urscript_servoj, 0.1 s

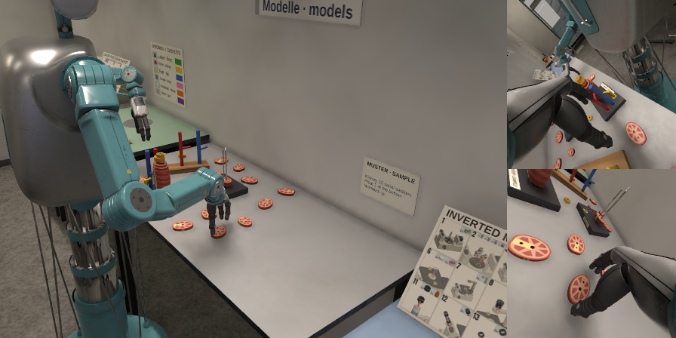R joints -2 43 -24 108 47 -49 -17, 357 -230 38, 0 0 -100, 73 68 0, 80, tips 15 -1 125, 22 94 126, 4 94 126. L joints 4 71 -17 129 96 -67 -57, 275 251 203, 1 -1 -100, 4 100 -1, 82, tips 15 2 125, 21 -95 126, 4 -95 125. Torso joints 434. Base. Camera -146 -1298 750, 46 79 -41, 86 -51 0
servoj([-0.0317, 0.7424, -0.4194, 1.8911, 0.8121, -0.8481, -0.3052]) # right
rq_move(43) # right
set_thumb([0.015, -0.001, 0.125]) # right
set_index([0.022, 0.094, 0.126]) # right
set_middle([0.004, 0.094, 0.126]) # right
servoj([0.0719, 1.2335, -0.3014, 2.2432, 1.6712, -1.1706, -1.0008]) # left
rq_move(37) # left
set_thumb([0.015, 0.002, 0.125]) # left
set_index([0.021, -0.095, 0.126]) # left
set_middle([0.004, -0.095, 0.125]) # left
set_torso([0.434])
set_base([0.000, 0.000, 0.0000])

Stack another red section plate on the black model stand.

servoj([-0.0264, 0.7414, -0.4326, 1.8661, 0.8338, -0.8209, -0.3429]) # right
rq_move(44) # right
set_thumb([0.015, 0.000, 0.125]) # right
servoj([-0.0334, 1.2254, -0.3255, 2.1803, 1.6314, -1.1018, -1.1125]) # left
set_base([0.000, 0.000, -0.0003])
